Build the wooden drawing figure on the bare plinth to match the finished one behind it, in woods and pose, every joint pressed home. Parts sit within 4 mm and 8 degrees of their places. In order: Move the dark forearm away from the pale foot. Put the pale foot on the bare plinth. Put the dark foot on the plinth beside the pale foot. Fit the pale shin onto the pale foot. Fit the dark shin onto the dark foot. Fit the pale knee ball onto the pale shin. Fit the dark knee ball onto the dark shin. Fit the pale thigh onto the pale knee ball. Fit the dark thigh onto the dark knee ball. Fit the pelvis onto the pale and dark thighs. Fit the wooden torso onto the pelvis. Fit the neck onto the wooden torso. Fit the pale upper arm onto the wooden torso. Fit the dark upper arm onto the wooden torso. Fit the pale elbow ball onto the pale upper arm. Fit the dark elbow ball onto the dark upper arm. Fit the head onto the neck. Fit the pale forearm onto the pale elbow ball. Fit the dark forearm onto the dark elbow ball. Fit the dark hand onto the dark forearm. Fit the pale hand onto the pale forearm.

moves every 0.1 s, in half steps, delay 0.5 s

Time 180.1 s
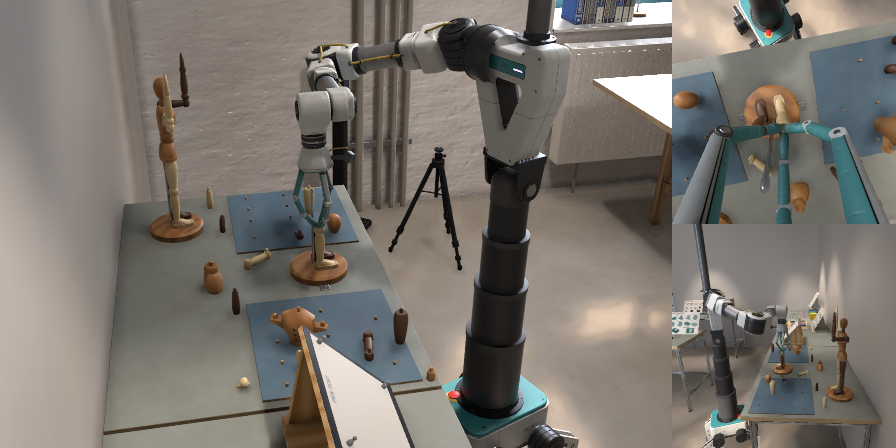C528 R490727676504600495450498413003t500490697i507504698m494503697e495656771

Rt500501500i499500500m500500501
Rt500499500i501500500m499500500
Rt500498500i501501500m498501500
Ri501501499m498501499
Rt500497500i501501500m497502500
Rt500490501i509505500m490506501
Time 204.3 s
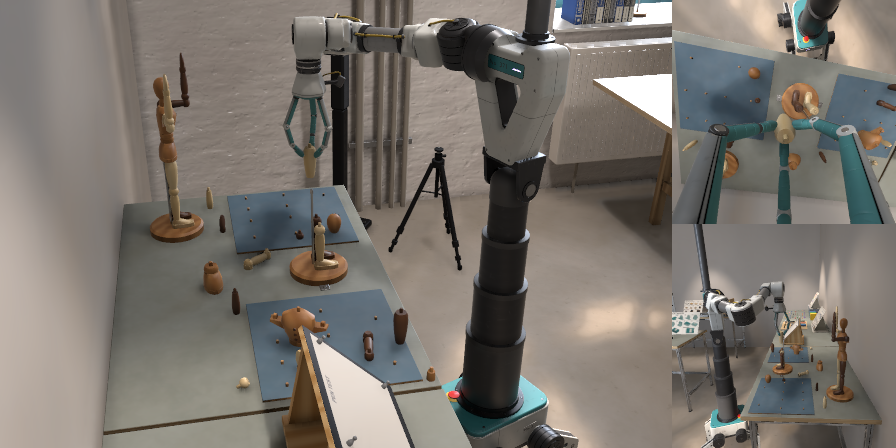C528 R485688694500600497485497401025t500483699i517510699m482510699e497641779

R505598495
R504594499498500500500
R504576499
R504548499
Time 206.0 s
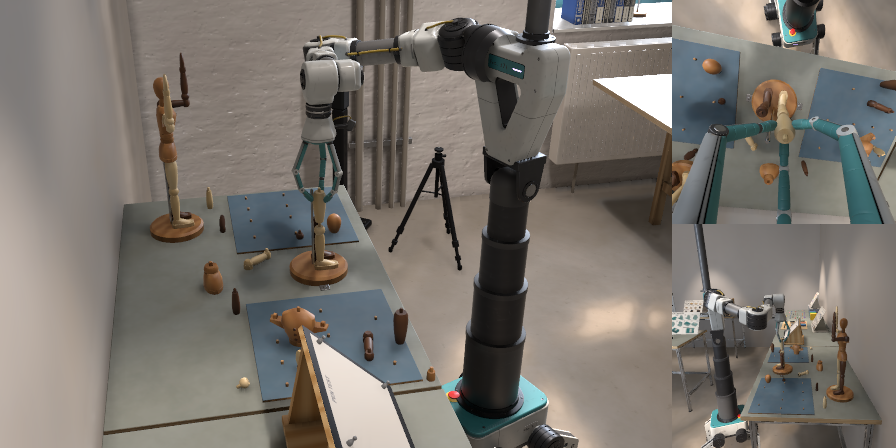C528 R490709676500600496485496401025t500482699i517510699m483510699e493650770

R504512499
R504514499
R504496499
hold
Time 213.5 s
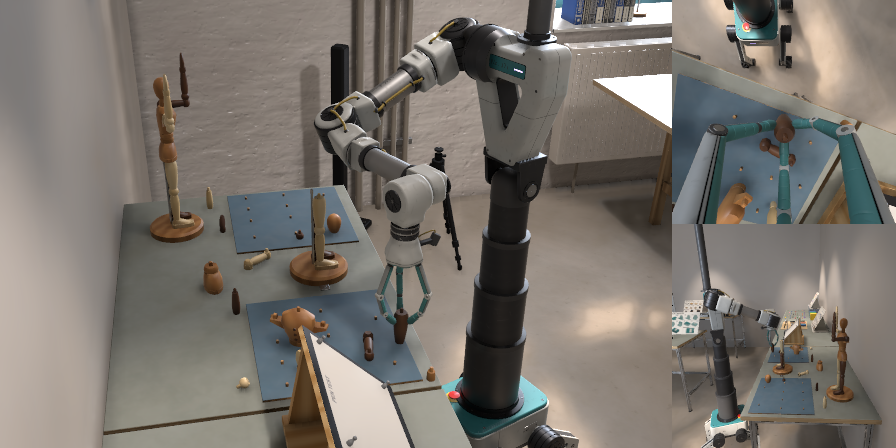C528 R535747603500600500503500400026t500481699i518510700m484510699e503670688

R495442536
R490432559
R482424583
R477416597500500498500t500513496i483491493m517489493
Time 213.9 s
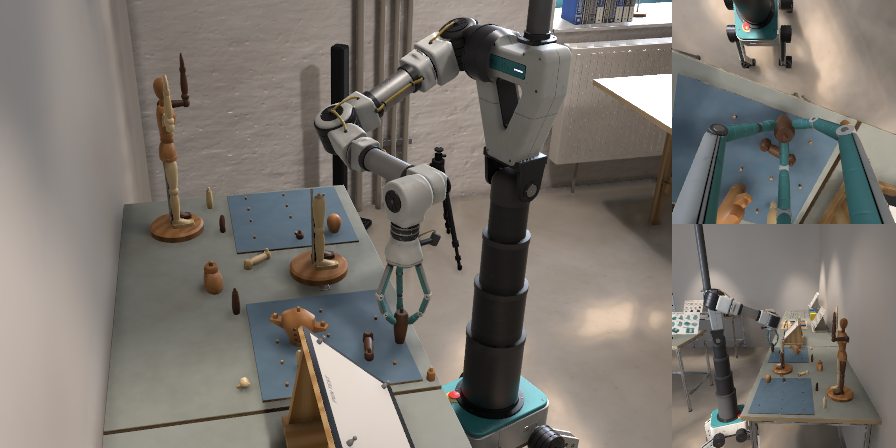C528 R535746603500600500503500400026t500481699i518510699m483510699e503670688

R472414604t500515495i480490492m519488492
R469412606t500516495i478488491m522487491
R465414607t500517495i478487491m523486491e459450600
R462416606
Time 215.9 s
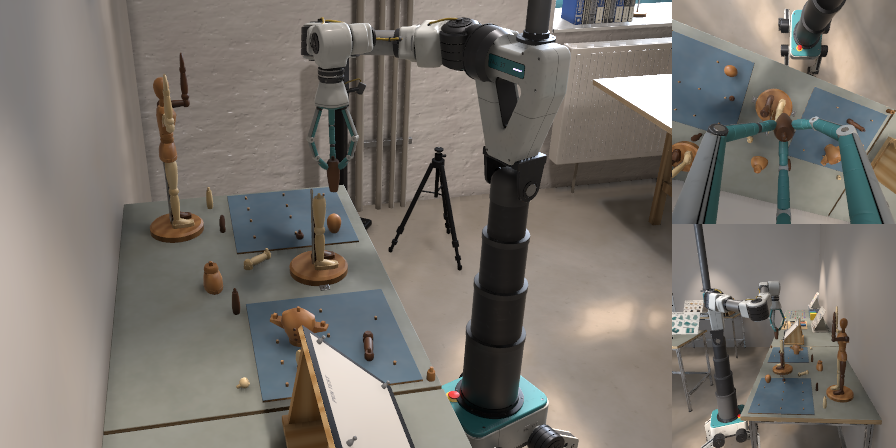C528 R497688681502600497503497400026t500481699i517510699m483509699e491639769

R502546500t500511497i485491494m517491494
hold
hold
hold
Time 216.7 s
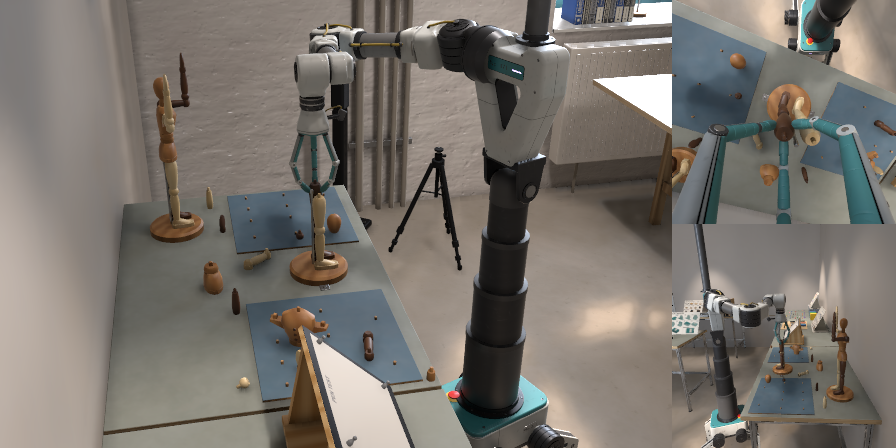C528 R487708688502600497503497400026t500481699i517510699m483509699e497644780

R508498498501500514500
R508500498
R505506497502500508500
R504510497
R504512499
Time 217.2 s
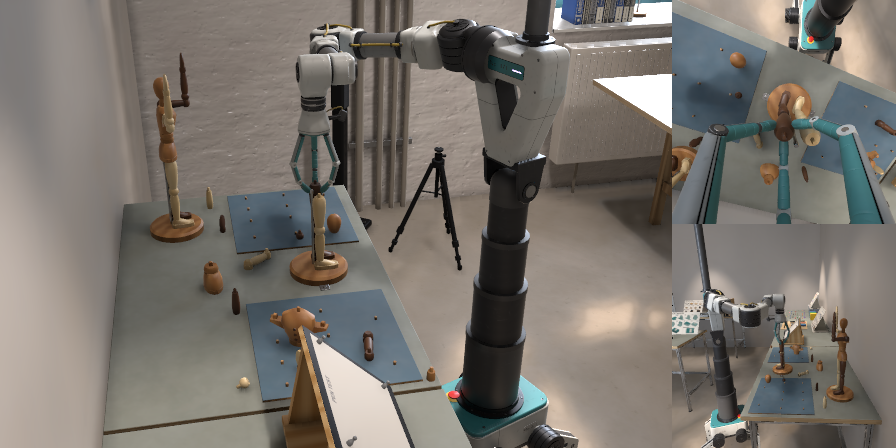C528 R487708688500600497503497400026t500481699i517510699m483509699e497644780

R504498499t500513496i482490494m519490493
Rt500515496i480488493m522489492
hold
hold
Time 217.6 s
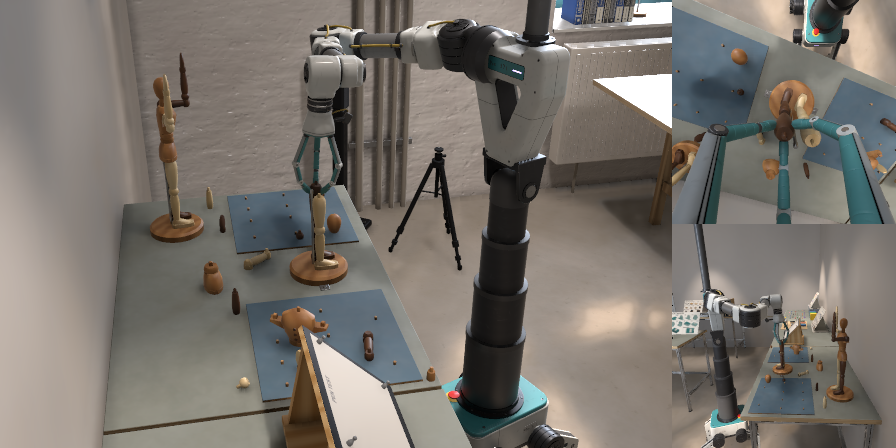C528 R488709688493600498503498400025t500481699i517510699m483509699e497645780

hold
hold
R502498500500500498500t500515495i479488492m522488491
R500494500501500494500t500516494i477487491m523487490
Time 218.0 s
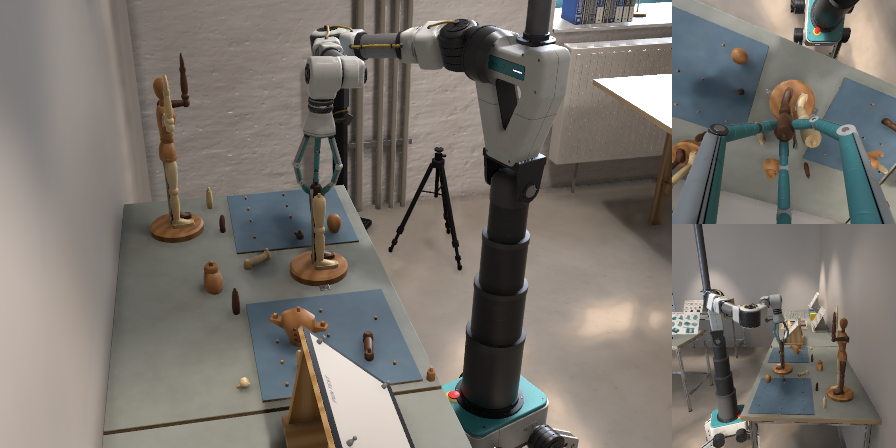C528 R488709688493600498503498400025t500482699i517510699m484510699e497645780

R500492500502500489500t500516495
R500492498t500510497i484490494m516491494
hold
hold
R504496499i484491494
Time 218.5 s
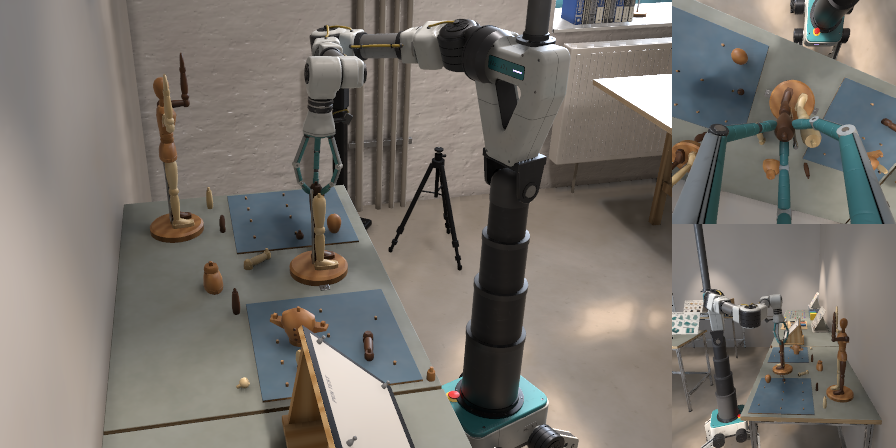C528 R488709688494600498503498400025t500482699i517510699m484510699e497645780

hold
hold
hold
R504498499500500498500
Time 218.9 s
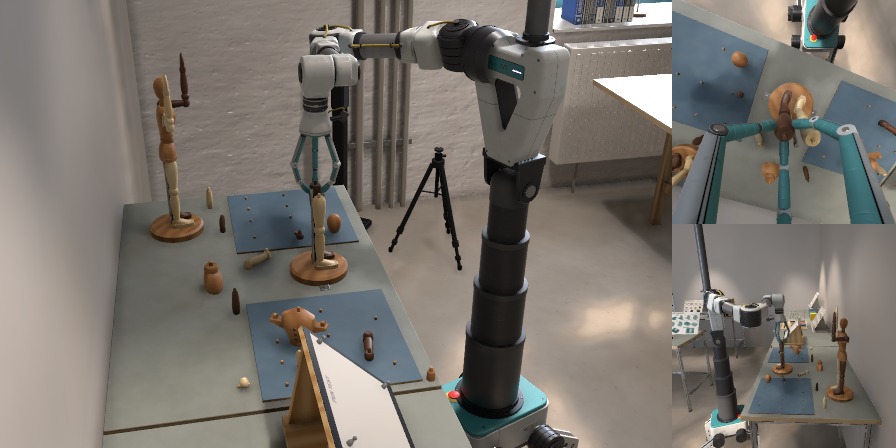C528 R487708688498600499503499400025t500481699i518510699m484510699e497645779

hold
R502500502
R502502500
R504502499
R504502499
R502502502
hold
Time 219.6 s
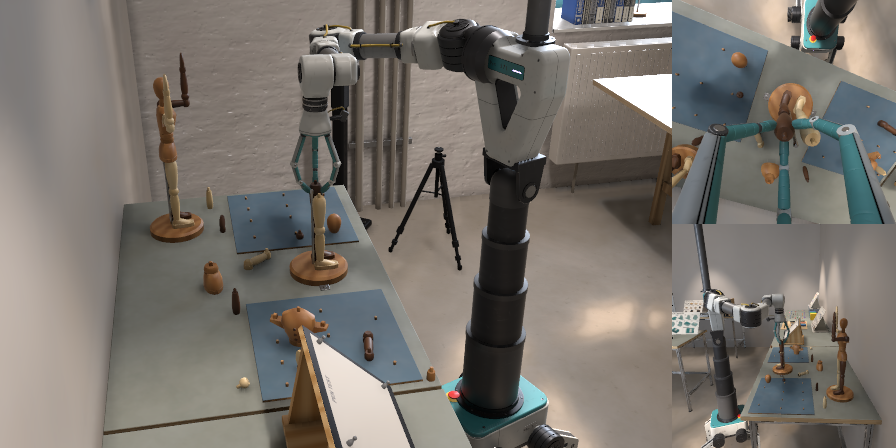C528 R488708688499600499503499400025t500481699i518510699m484510699e497645779

R500498500
R501498496
R503498493
R505498495
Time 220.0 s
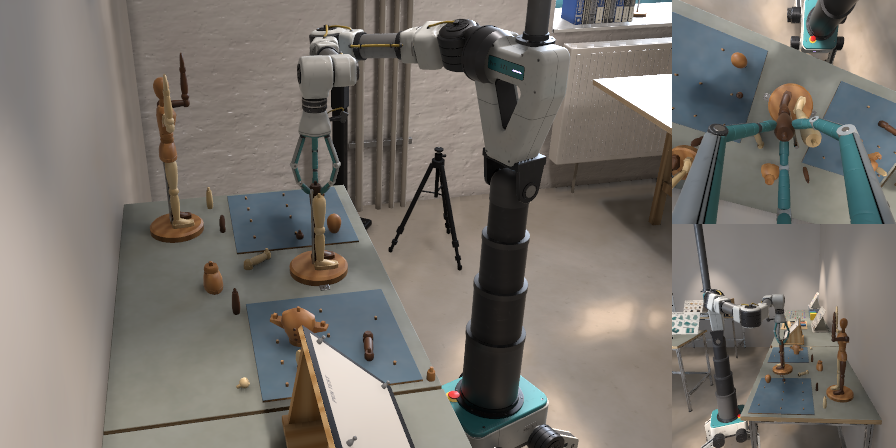C528 R487709688499600499503499400025t500481699i518510699m484510699e497645779

R507498496
R508498500
R509498502
R505498505i483492494m516490494
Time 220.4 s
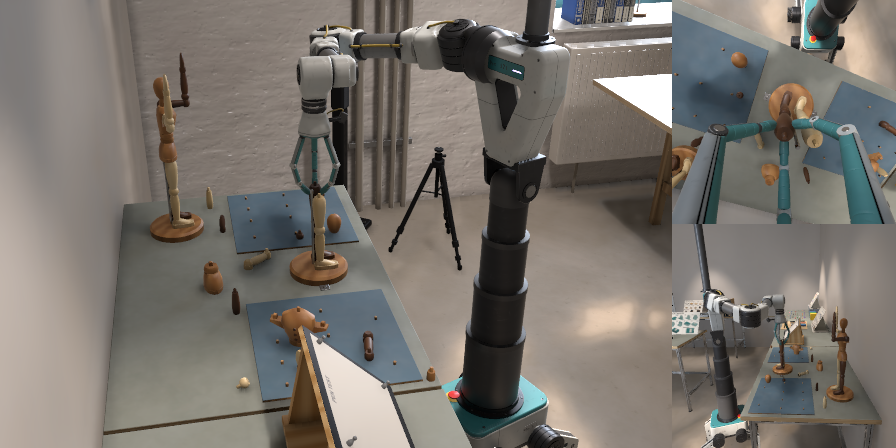C528 R487709688499600498503499400025t500481699i518510699m484510699e497645780

R501498504
R498500502
R500504498
R503508495
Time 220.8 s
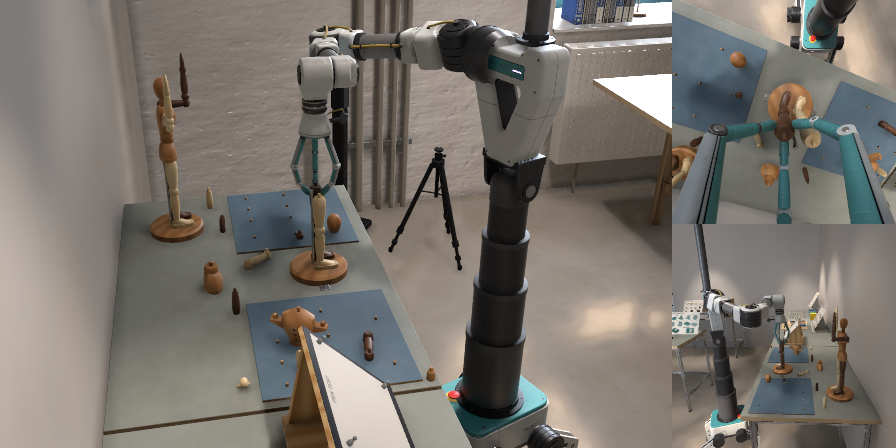C528 R488710688499600499503499400025t500481699i518510699m484510699e497645779

R503510495
R504512497
R504512499
R504514501t500511497i483490494m518491493
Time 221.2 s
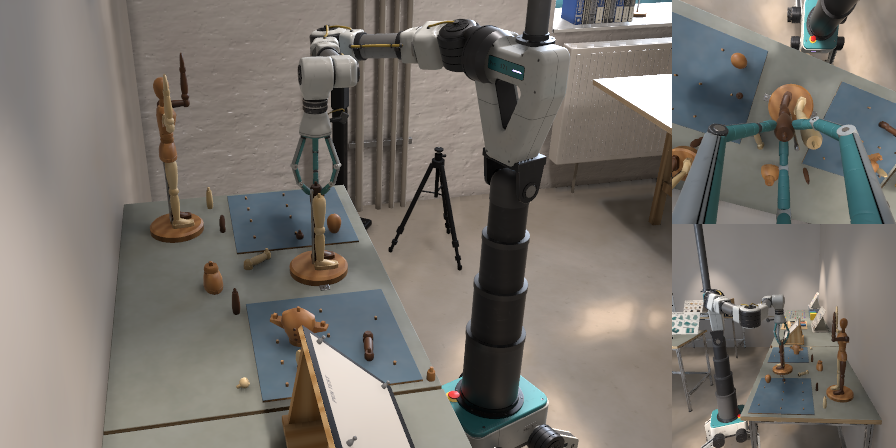C528 R488710688499600498503498400025t500481699i517510699m483509699e497645780

R504496499t500514496i480489493m522489492
Ri480488493
hold
hold
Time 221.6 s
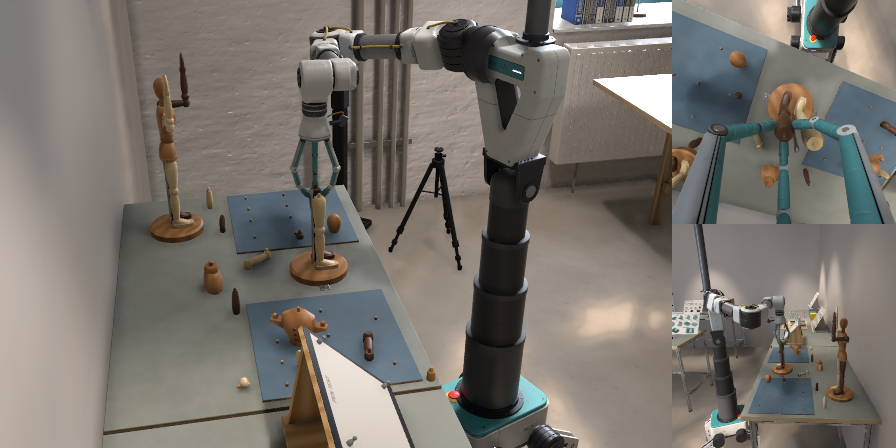C528 R487712688499600498503498400025t500481699i517510699m483509699e497646779

hold
hold
Rt500509497i487492495m514493495
Rt500502499i497498499m503498499
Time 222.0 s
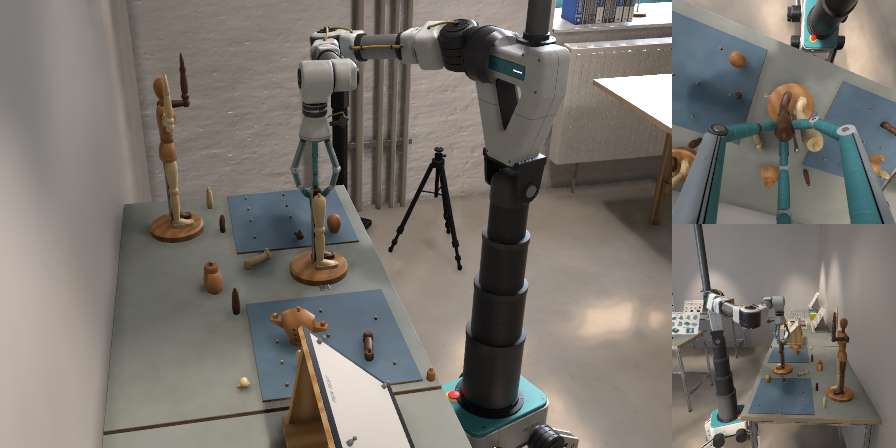C528 R487712688499600498503499400025t500481699i517510699m483509699e497646779

Rt500499500i501500500m499500500
Rt500499500i501501500m499501500
Rt500498500i501501500m499501500
Rt500498500i502501500m498501500
Rt500493500i506503500m494504500
Rt500492500i506504500m493504500
hold
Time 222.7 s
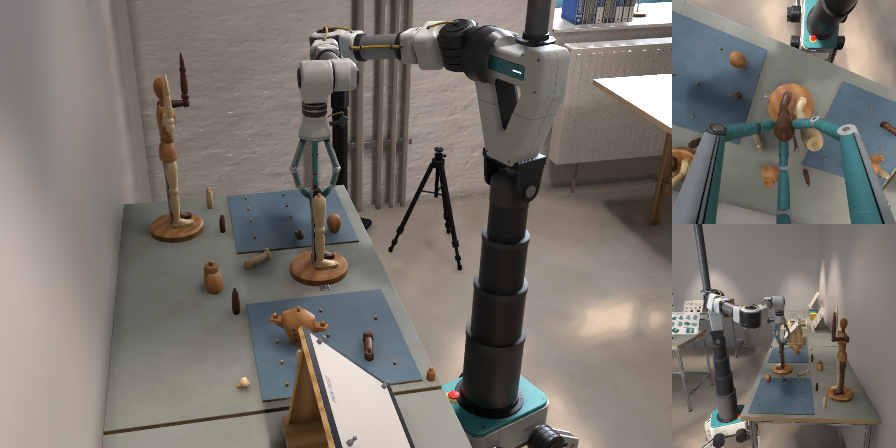C528 R487712688499600498503498400030t500479699i519511699m482510699e497646779

hold
Ri501500500m499501500
hold
hold
hold
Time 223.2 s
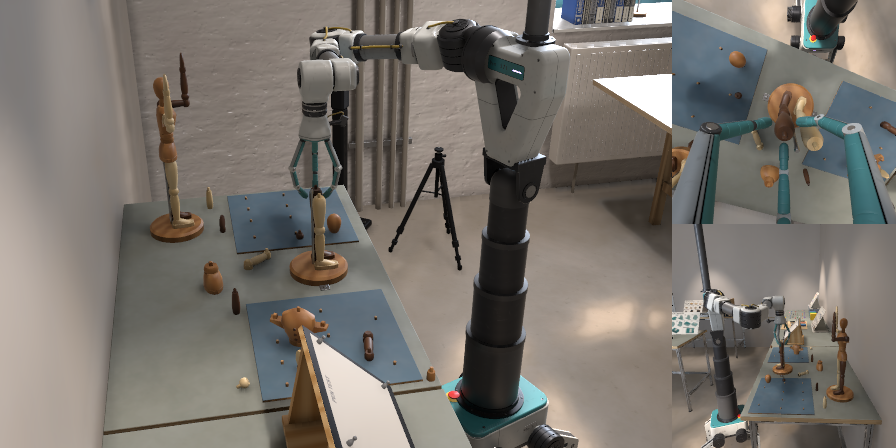C528 R487711688499600498503499400044t500471699i525515699m475514699e497646779

R504490499
R504470499
R500448500500498500500
R487438498500490500500
R470442494500480500500
R442462487500466500500
R418482480500452500500
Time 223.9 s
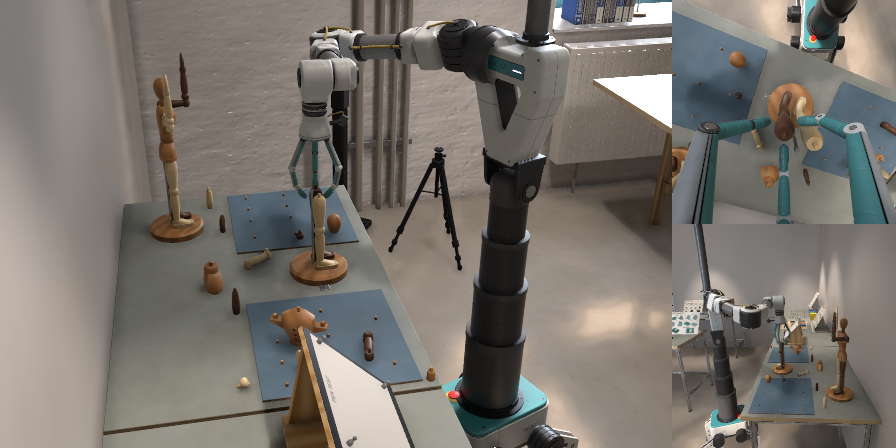C528 R488711688499600499503499400047t500470699i526515699m474515699e497646779

R399508474502440502500
R389528467502432502500
R388544464500426502500
R390554461500422502500e481516445
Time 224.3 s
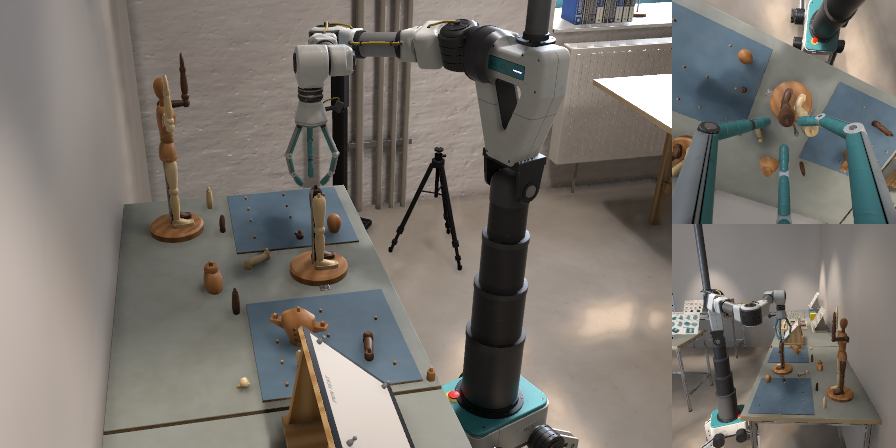C528 R484702687499600498510498401047t500470699i526515699m474515699e496643779

R396560460501418504500
R399566457501418504500
R403572454501418504500
R407576454500420502500
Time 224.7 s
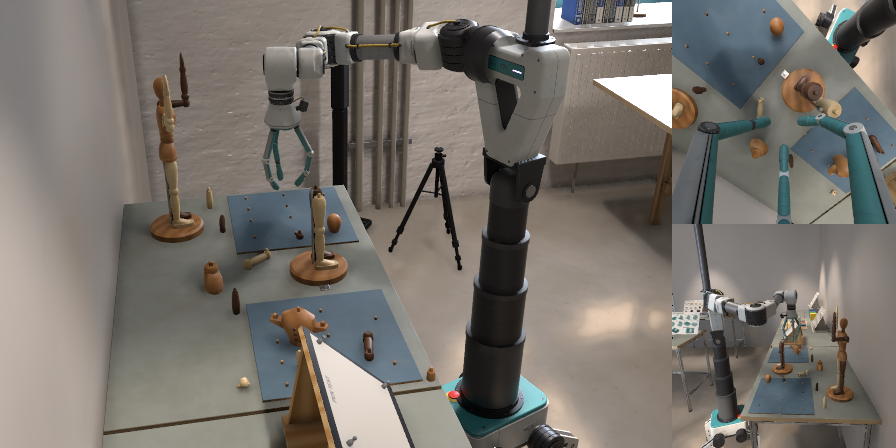C528 R466704683501600499544499410047t500470699i526515699m474515699e493644772

R411580453501422504500
R417582454499424504500
R426586456499430504500
R437584460499440504500
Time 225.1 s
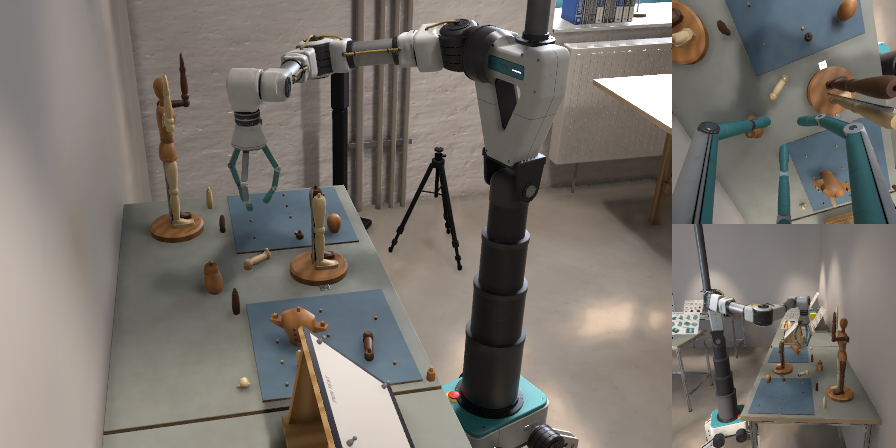C528 R446716675501600499584499446047t500470699i526515699m474515699e488648757

R453574469501454504500
R471556479501468504500
R487532488498482502500
R497514496498492502500
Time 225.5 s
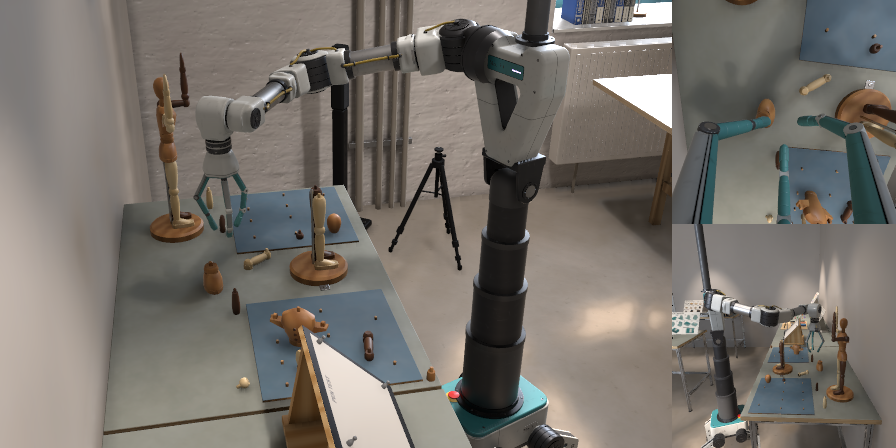C528 R430730668502600500599498489047t500470699i526515699m474515699e486653740

hold
hold
hold
hold
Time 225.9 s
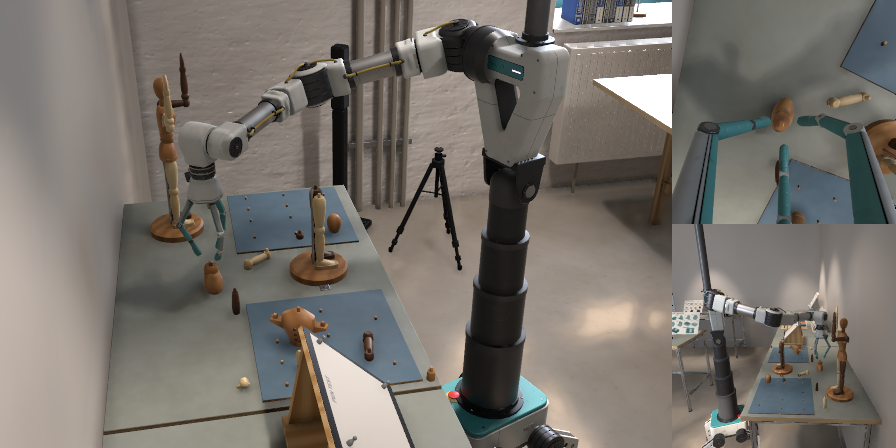C528 R423741663501600500599499511047t500470699i526515699m474515699e487657730

hold
hold
R504496501
hold
hold
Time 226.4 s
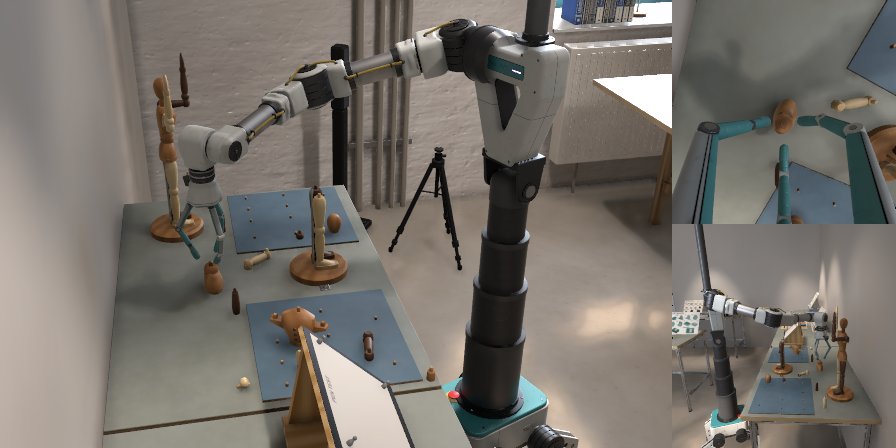C528 R423742663500600500599500512047t500470699i526515699m474515699e487657730

hold
R504510499m501500500
R504526497t500502500i496498499m504497499
R504534497500498502500t500507499i490495498m510494498
R504534497t500501500i498499500m503498500
R504528499t500497501i504502501m496502501
R504522499e502506487
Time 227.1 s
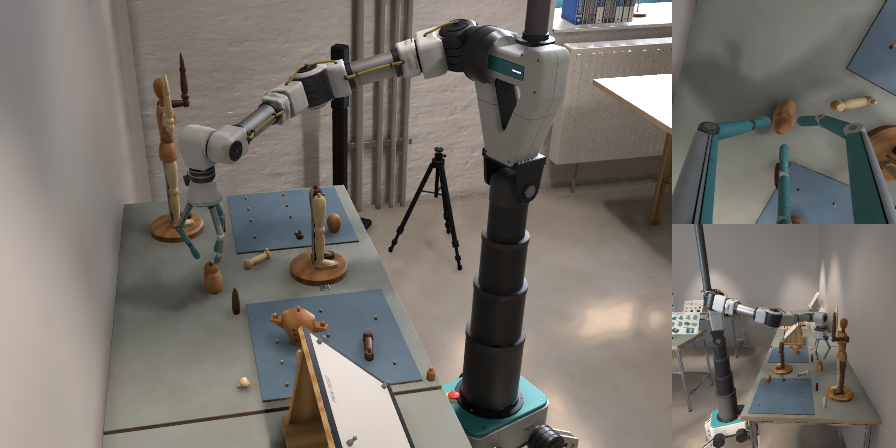C528 R423742663500600500599500512047t500470699i526515699m474515699e487657730

R504512499500500500500
hold
R504498499
hold
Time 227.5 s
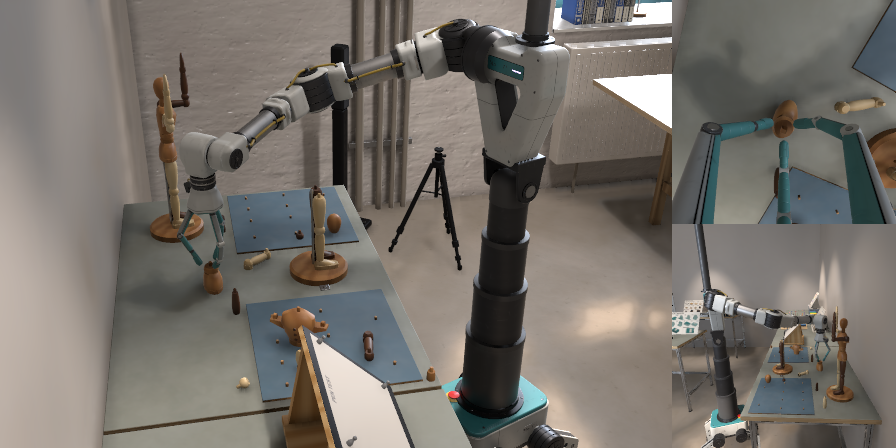C528 R423748663500600500599500513036t500473699i521512698m480512699e488660728

hold
Rt500503500i498499500m502499500
Rt500505500i496498500m504498500
Rt500505500m504498500
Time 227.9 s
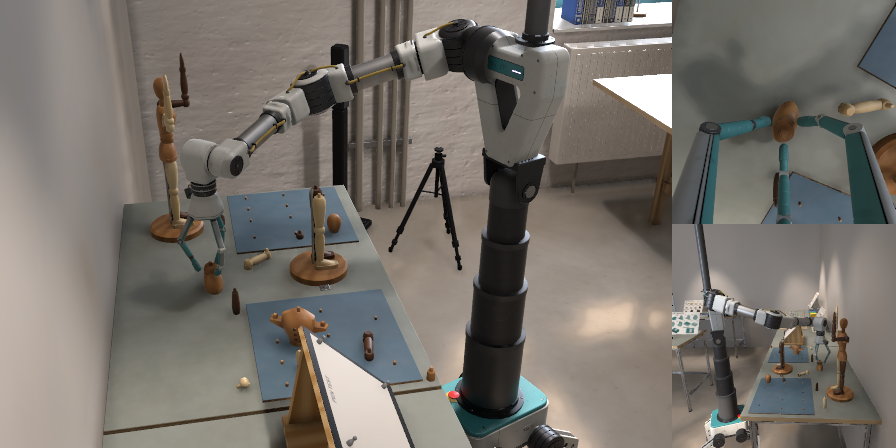C528 R423750663500600500599500513046t500470700i525515699m475514699e488660728

Rt500505500i497498500m504498500
Rt500505500i497498500m504498500
Rt500505500i497498500m504498500
Rt500499500i497498501m501500500
Rt500506498i494497498m506496498
Rt500515495i484491494m517490494
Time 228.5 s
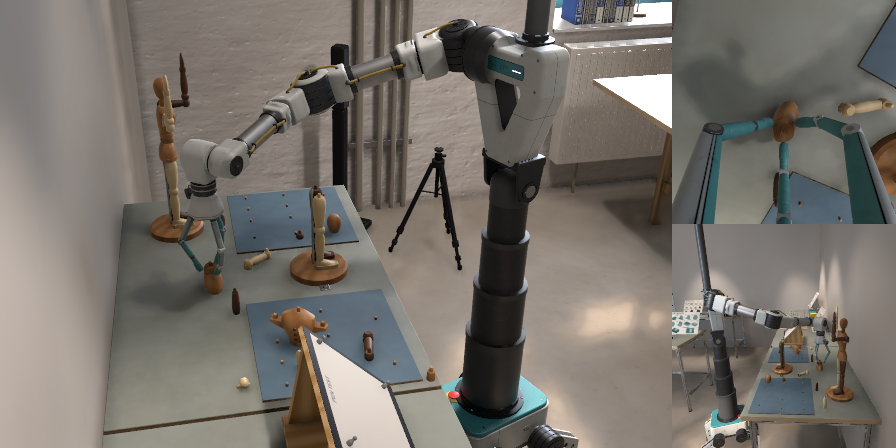C528 R423750663500600500599500513037t500476700i522513699m478512699e488660728

Rt500523492i475486489m526485489
Rt500522492i474485489m528484488
hold
Ri475484489
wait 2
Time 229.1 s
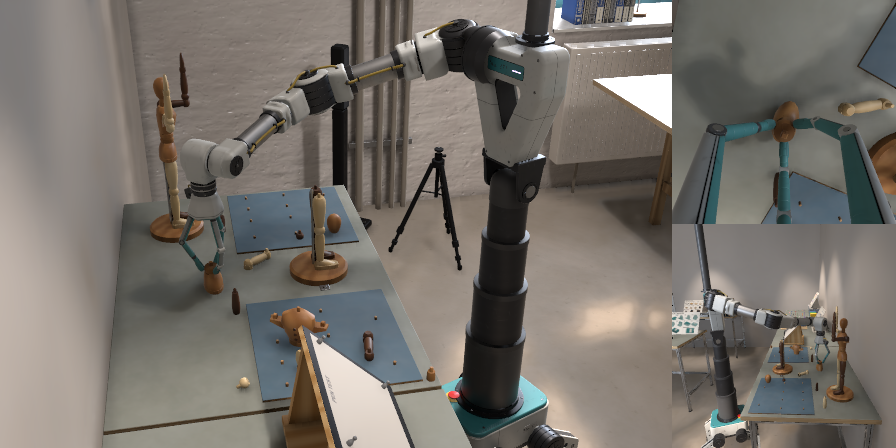C528 R423750663500600500599500513029t500480699i518511699m481511699e488660728

R504472501500506500500
R506446501500514500500
R511416502500538502500
R521400502500560500500
R529396504500578500500
R538400505500586500500e493468538
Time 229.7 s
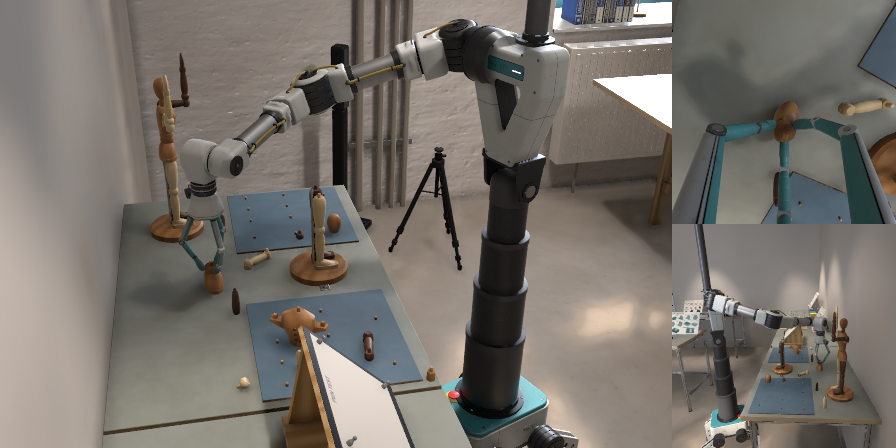C528 R423750663500600500599500513028t500481698i518511699m482511699e488660728

R542408508500588500500e496470542
R547412509500588500500
R551420512500588498500
R555424511500588498500
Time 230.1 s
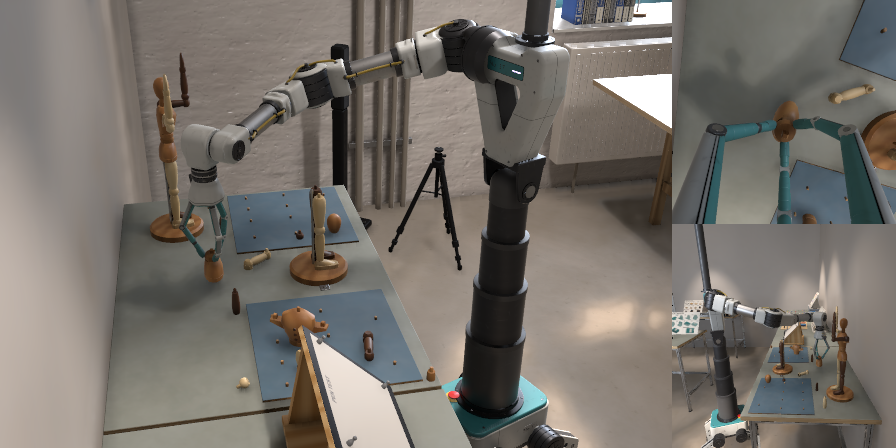C528 R425737663500600500599500488028t500481698i518511699m482511699e486655734

R558430513500588498500
R560432514500588500500t500519494i474484489m526483488
R560436516500590500500e504486538
R562440516500590498500e503484536
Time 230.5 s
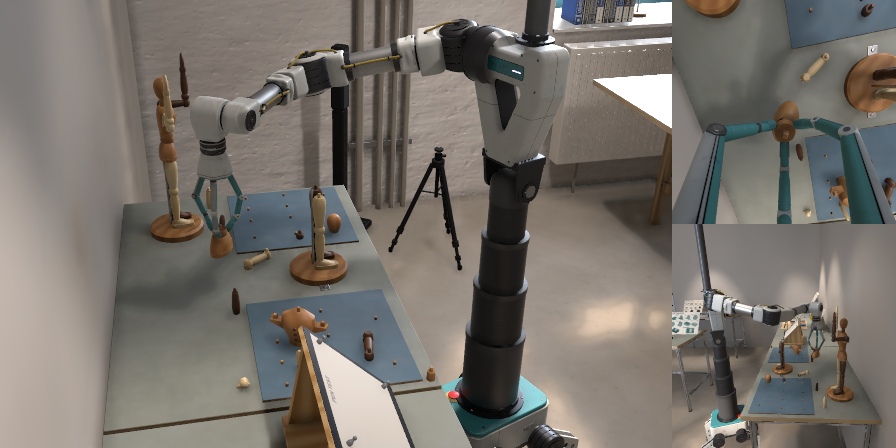C528 R432722665499600500580501440028t500481698i518511699m482511699e486650741

R565442517500588498500e503482534
R567446517500588498500
R569446519498588498500
R570448521498590498500
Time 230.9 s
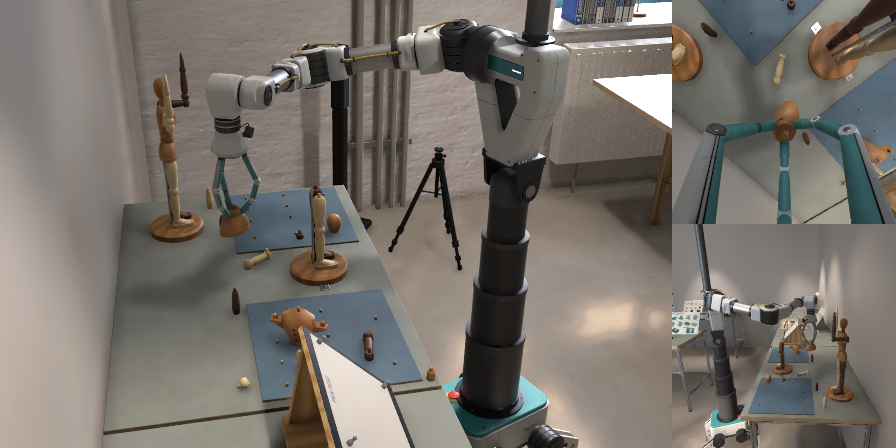C528 R441710667499600500539500408028t500481698i518511699m482511699e486648748

R574450522500588498500e506466540
R576454521500588498500e509464543
R578456523500588500500e508464539
R583460526500590498500
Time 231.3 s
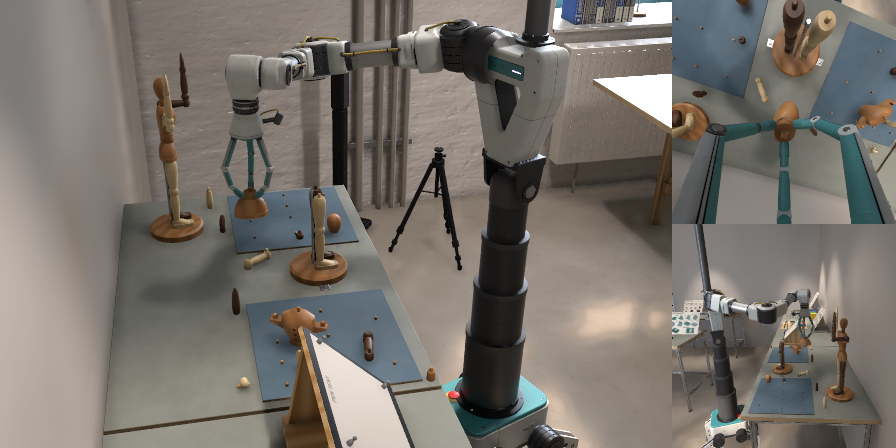C528 R451702670499600500494500400028t500481698i518511699m482511699e487646753

R588464529500590498500
R590468529498588498500
R591480528498582498500
R585492528498574498500
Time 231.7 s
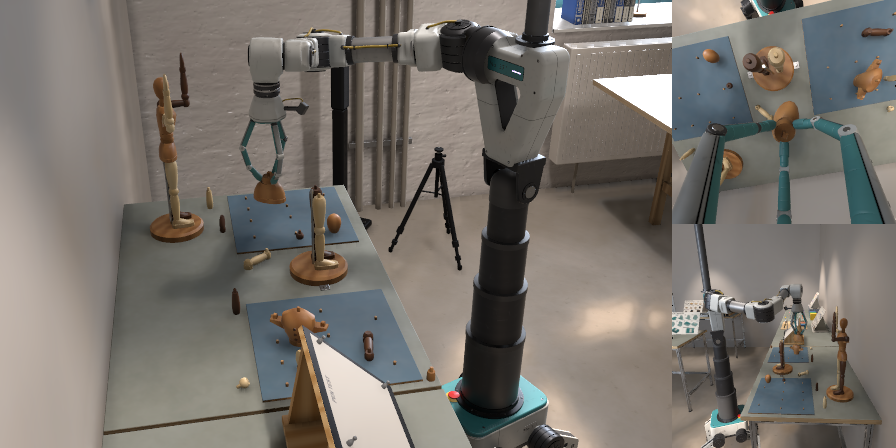C528 R462693673498600499444498417028t500481698i518511699m482511699e488642759

R566510521500558498500
R544524514500540498500
R522524506500522498500
hold
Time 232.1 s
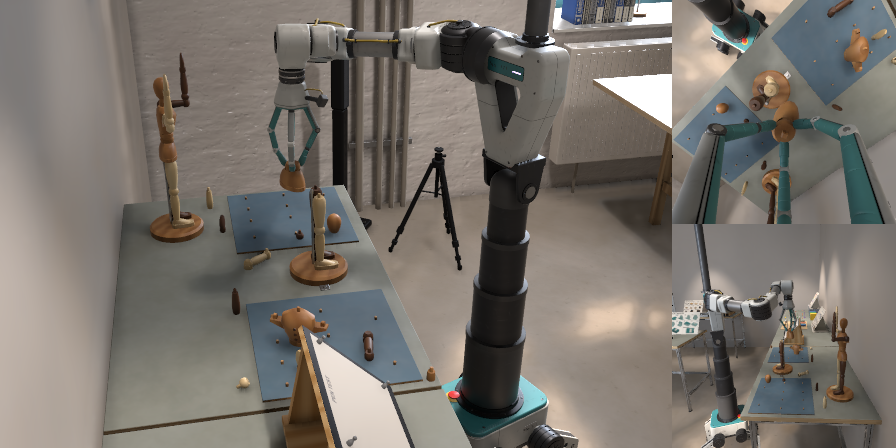C528 R479687678498600499407498462028t500481698i518511699m482511699e490638767

hold
hold
hold
R504498499500502500500
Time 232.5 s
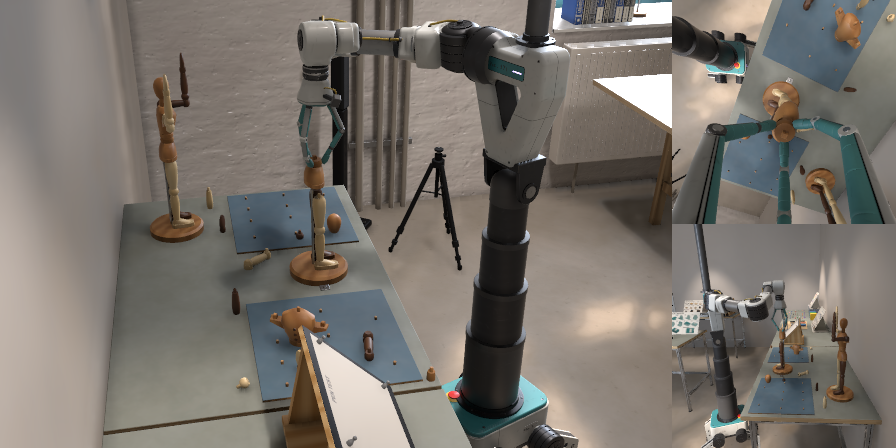C528 R489689682498600499400498494028t500481698i518511699m482511699e492639771

R504502499500506502500i473485488m526483488
R504508497
R504510497500504502500
R504510497
R504510499
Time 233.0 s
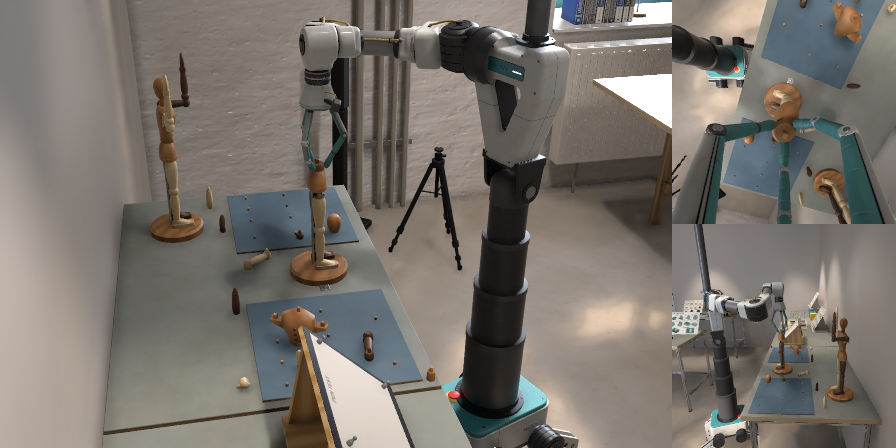C528 R489690682499600499400498496028t500481698i518511699m482511699e492639771

R504512499
R504514499
R504512499
R504512499
